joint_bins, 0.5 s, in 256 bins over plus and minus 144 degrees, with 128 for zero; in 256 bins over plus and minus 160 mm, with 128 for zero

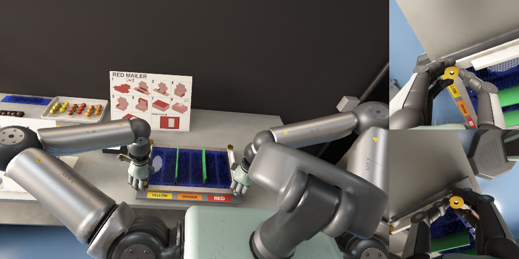R joints 125 22 -119 129 -60 13 38, 403 -87 45, 5 -1 -100, -90 42 -5, 22, tips 0 -16 144, 23 5 143, 0 24 147, -23 6 143. L joints 133 61 -131 133 -75 10 -48, 400 306 45, 4 1 -100, 91 -42 3, 22, tips 0 16 144, 23 -7 143, 0 -24 148, -23 -7 143. Torso joints 669. Base. Camera -81 181 806, 73 -8 -68, 0 -99 11

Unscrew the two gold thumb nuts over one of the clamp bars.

131 126 124 128 132 129 76 16 128 121 131 128 131 129 128 131 129 128 132 129 127 129 129 128 127 128 179 15 128 132 129 128 126 129 128 125 129 128 126 129 128 128 128 128
